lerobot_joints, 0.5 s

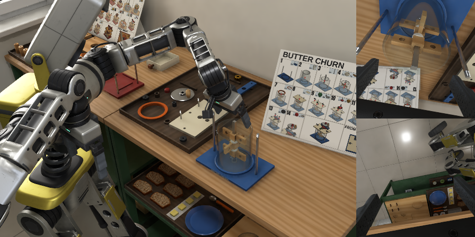R joints 117 57 -70 130 -49 110 -162, 250 -199 332, 0 0 -100, -91 41 0, 110. L joints 104 40 -99 101 80 -102 122, 482 239 202, 18 38 -91, -90 43 0, 107. Torso joints 437. Base. Camera 756 -806 970, -33 75 -58, 93 35 -7
{"right_j1.pos": 117.0, "right_j2.pos": 56.6, "right_j3.pos": -69.8, "right_j4.pos": 130.0, "right_j5.pos": -48.7, "right_j6.pos": 110.5, "right_j7.pos": -161.9, "right_grip.pos": 100, "left_j1.pos": 104.4, "left_j2.pos": 40.4, "left_j3.pos": -99.1, "left_j4.pos": 101.3, "left_j5.pos": 80.0, "left_j6.pos": -101.9, "left_j7.pos": 122.4, "left_grip.pos": 97, "t1.pos": 436.6, "forward.pos": 0.0, "left.pos": 0.0, "turn_left.pos": 0.0}

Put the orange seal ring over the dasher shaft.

{"right_j1.pos": 116.9, "right_j2.pos": 56.6, "right_j3.pos": -69.8, "right_j4.pos": 130.1, "right_j5.pos": -48.8, "right_j6.pos": 110.4, "right_j7.pos": -161.9, "right_grip.pos": 100, "left_j1.pos": 108.4, "left_j2.pos": 56.4, "left_j3.pos": -96.5, "left_j4.pos": 114.1, "left_j5.pos": 86.5, "left_j6.pos": -105.2, "left_j7.pos": 124.1, "left_grip.pos": 73, "t1.pos": 437.4, "forward.pos": 0.0, "left.pos": 0.0, "turn_left.pos": 0.0}
